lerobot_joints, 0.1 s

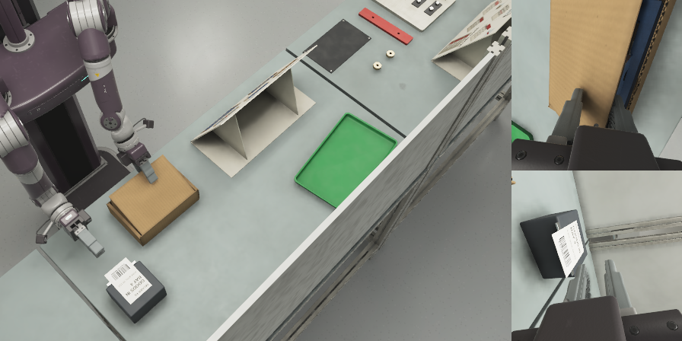R joints 11 39 70 72 -11 -82 -90, 541 -236 141, 99 1 -17, 17 0 99, 22. L joints -31 6 89 61 -102 16 39, 446 22 100, 52 -1 -86, -85 3 -52, 36. Torso joints 850. Base. Camera 1191 -382 1578, -31 38 -87, 73 69 4
{"right_j1.pos": 10.8, "right_j2.pos": 39.1, "right_j3.pos": 70.3, "right_j4.pos": 72.4, "right_j5.pos": -11.4, "right_j6.pos": -82.2, "right_j7.pos": -90.3, "right_grip.pos": 24, "left_j1.pos": -31.4, "left_j2.pos": 5.8, "left_j3.pos": 88.5, "left_j4.pos": 61.3, "left_j5.pos": -102.4, "left_j6.pos": 15.5, "left_j7.pos": 38.8, "left_grip.pos": 38, "t1.pos": 849.6, "forward.pos": 0.0, "left.pos": 0.0, "turn_left.pos": 0.0}

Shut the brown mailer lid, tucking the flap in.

{"right_j1.pos": 10.7, "right_j2.pos": 40.3, "right_j3.pos": 70.2, "right_j4.pos": 71.5, "right_j5.pos": -11.2, "right_j6.pos": -82.3, "right_j7.pos": -90.2, "right_grip.pos": 24, "left_j1.pos": -31.3, "left_j2.pos": 7.1, "left_j3.pos": 85.4, "left_j4.pos": 64.1, "left_j5.pos": -100.6, "left_j6.pos": 14.5, "left_j7.pos": 37.1, "left_grip.pos": 35, "t1.pos": 849.5, "forward.pos": 0.1, "left.pos": 0.0, "turn_left.pos": 0.0}
